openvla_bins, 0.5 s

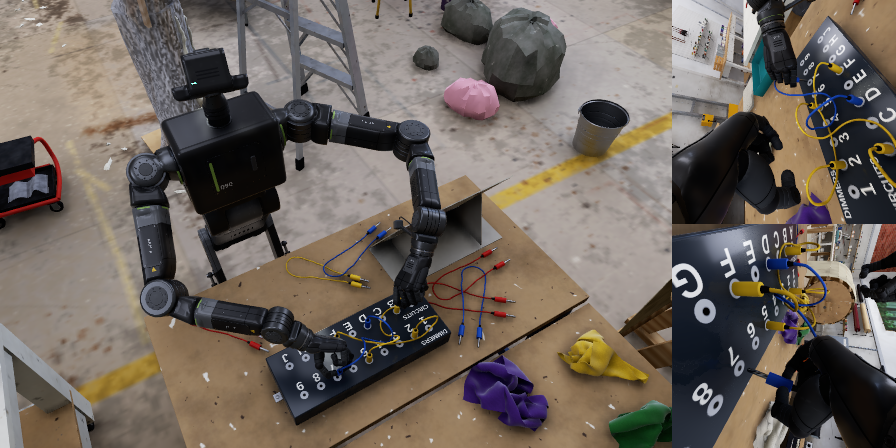R 14 392 1292, 36 93 9, 88 -37 29, 2, tips 18 34 106, 18 58 108, 6 45 63, -10 42 56, -22 42 51. L 206 204 1311, 31 81 49, 73 -53 42, 17, tips 17 -24 107, 17 -69 108, 6 -43 74, -10 -41 66, -22 -39 59. Base. Camera 1365, -3 -64 -77

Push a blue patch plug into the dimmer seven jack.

128 135 137 126 128 128 0 128 128 128 128 128 128 128 128 128 128 128 128 128 128 128 128 128 128 128 128 128 45 128 128 128 128 128 128 128 128 128 128 128 128 128 128 128 128 128 128
